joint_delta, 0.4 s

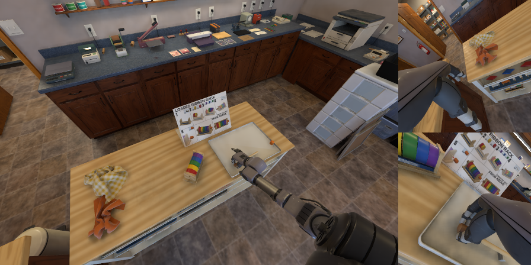R joints -12 30 75 20 -24 16, 385 -526 32, 7 -2 -100, 96 -27 8, 19, tips 13 26 126, 21 59 125, 5 60 125, -20 145 97, -44 122 86. L joints -35 50 127 19 -50 37, 352 400 224, 0 0 -100, -100 0 0, 96, tips 15 12 123, 26 -105 124, 5 -106 125, -16 -106 122, -40 -102 103. Torso joints 599. Base. Head -42 52. Camera 216 -50 946, 46 -41 -79, -67 -74 0

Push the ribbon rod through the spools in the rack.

R468515541458519563485t502518496i499492498m500491496r500501499l500500500 L499501500500501501500 B500500500
